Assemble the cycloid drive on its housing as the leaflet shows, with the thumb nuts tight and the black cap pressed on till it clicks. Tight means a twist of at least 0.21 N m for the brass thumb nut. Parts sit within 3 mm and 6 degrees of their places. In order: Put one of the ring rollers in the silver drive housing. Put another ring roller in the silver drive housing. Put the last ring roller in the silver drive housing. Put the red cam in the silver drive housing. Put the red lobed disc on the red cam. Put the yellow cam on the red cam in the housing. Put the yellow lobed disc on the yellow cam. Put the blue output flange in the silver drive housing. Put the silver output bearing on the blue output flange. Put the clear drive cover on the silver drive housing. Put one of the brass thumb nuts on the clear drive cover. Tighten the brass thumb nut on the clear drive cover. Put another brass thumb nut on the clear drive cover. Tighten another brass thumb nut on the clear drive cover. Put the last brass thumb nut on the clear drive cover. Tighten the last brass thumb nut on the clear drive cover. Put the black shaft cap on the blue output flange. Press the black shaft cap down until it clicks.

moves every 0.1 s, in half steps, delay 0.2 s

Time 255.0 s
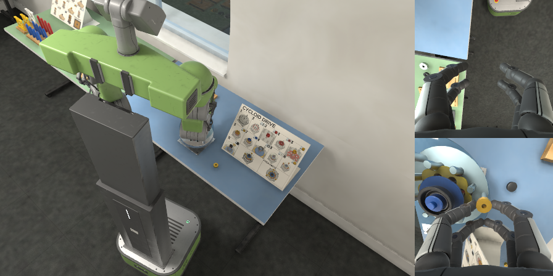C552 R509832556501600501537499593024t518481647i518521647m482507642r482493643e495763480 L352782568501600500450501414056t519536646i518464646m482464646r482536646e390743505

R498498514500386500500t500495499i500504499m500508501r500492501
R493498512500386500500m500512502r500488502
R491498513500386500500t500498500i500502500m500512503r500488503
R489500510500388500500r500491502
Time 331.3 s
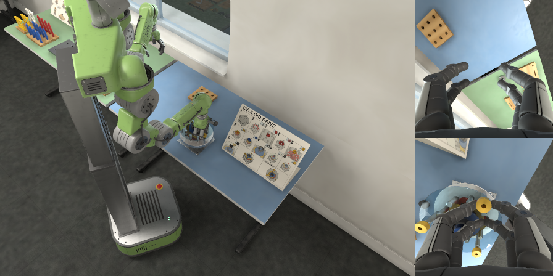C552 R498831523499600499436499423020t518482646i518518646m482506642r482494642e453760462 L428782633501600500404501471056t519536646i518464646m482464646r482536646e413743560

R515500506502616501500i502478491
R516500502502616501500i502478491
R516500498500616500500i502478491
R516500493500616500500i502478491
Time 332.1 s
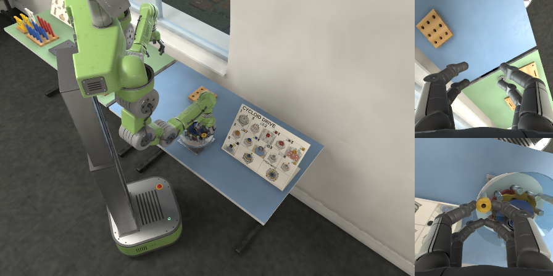C552 R506831525499600500425499566020t518482646i518518646m482506642r482494642e456763464 L428782633501600499404501471056t519536646i518464646m482464646r482536646e413743560

R504498480501616498500i502478491
R499498480500616500500i502478491
R496498481500614500500i502478491
R495498481500614500500i502478491
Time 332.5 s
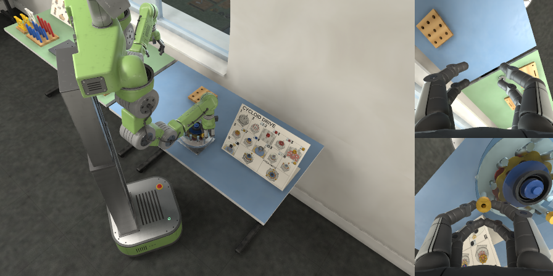C552 R509831521500600501500499600020t518482646i518518646m482506642r482494642e455766462 L428782633501600499404501471056t519536646i518464646m482464646r482536646e413743560

R489498483501616498500i502478491e490502487
R486498486500616500500i502478491
R488500491500590500500i502478491
R493500495500546500500i502478491
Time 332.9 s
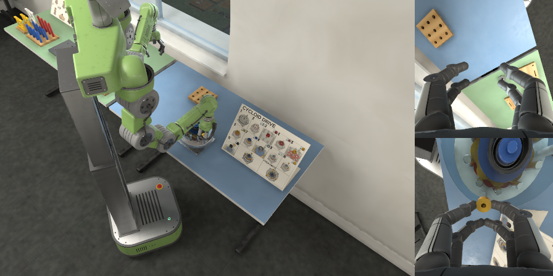C552 R508831516501600500575499567020t518482646i518518646m482506642r482494642e453767460 L428782633501600499404501471056t519536646i518464646m482464646r482536646e413743560

Ri502479491
Ri502478491
Ri502479491
R500498500500492500500t500508497i501489496m500496498r500504498
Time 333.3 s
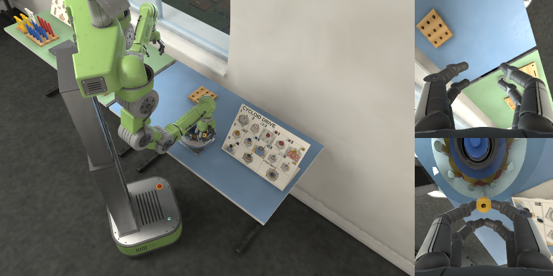C552 R506831515501600500591499541020t518482646i518518646m482506642r482494642e453767459 L428782633501600499404501471056t519536646i518464646m482464646r482536646e413743560

R502498501500480500500t500501500i500499500m500499500r500501500
R506500502500452500500t500499500i500501500m500501500r500499500
R509500505502414501500t500499500i500502500m500501500r500498500
R511500511502388501500t500498500i500502500m500502500r500498500
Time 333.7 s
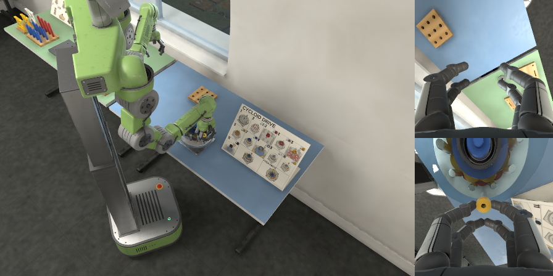C552 R507831516501600500583499556023t518480647i518519647m482507643r482493643e453767460 L428782633501600499404501471056t519536646i518464646m482464646r482536646e413743560

R509500514500382500500t500498500i500502500m500503500r500497500
R505498515501380498500t500495500i500504500m500511502r500489502
R501496515500380500500i500503500m500512503r500488503
R496496516500380500500t500499500m500511503r500489503
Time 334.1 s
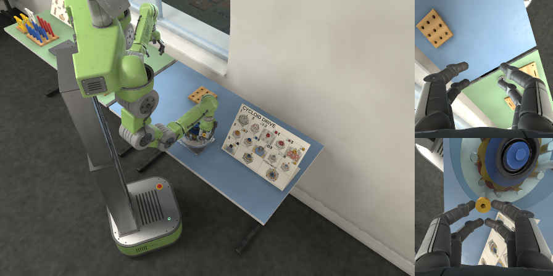C552 R509831520500600501524499597028t518478647i518522647m482510643r482491643e455765462 L428782633501600499404501471056t519536646i518464646m482464646r482536646e413743560

R492498514500378500500m500507502r500493502
R489502513500378500500r500496501
R485500511502380501500
R483500506502382501500m500501500r500498500
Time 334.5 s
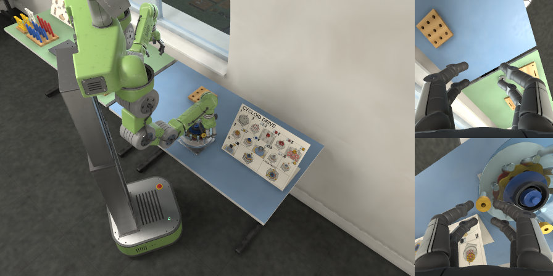C552 R507831525500600501440499580033t518475647i518524647m482522646r482478646e456763465 L428782633501600499404501471056t519536646i518464646m482464646r482536646e413743560

R482500502500380500500m500501500e494486498
R481500499500378500500
R481498495500380500500
R480500490500380500500
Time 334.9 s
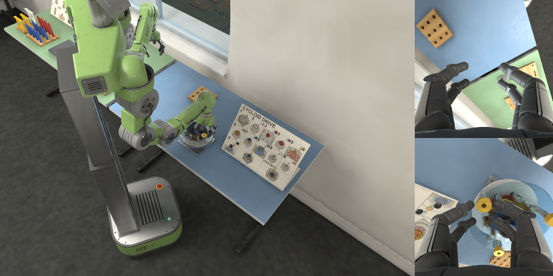C552 R501831526499600500400499493033t518476647i518524647m482523647r482476646e455761464 L428782633501600499404501471056t519536646i518464646m482464646r482536646e413743560

R484498487500380500500
R487498484502380501500
R488498482502380501500
R491498479500380500500
